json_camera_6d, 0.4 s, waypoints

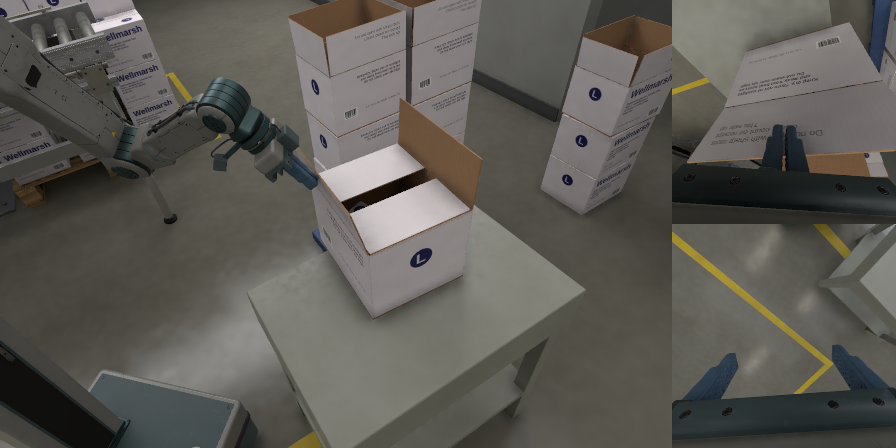R -28 346 320, 10 71 70, 25 -70 67, 110. L -49 -82 816, 63 52 57, -8 -70 71, 3. Camera 821, -11 -71 -70
{"right": {"position": [-0.028, 0.346, 0.320], "rotation": [-0.962, -0.106, 0.251, 0.252, -0.698, 0.671], "gripper": 0.110}, "left": {"position": [-0.049, -0.082, 0.816], "rotation": [-0.769, 0.498, 0.402, -0.079, -0.697, 0.713], "gripper": 0.003}}

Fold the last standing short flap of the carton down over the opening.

{"right": {"position": [-0.029, 0.346, 0.320], "rotation": [-0.962, -0.106, 0.252, 0.252, -0.698, 0.670], "gripper": 0.110}, "left": {"position": [-0.033, -0.096, 0.814], "rotation": [-0.774, 0.495, 0.395, -0.078, -0.694, 0.716], "gripper": 0.007}}
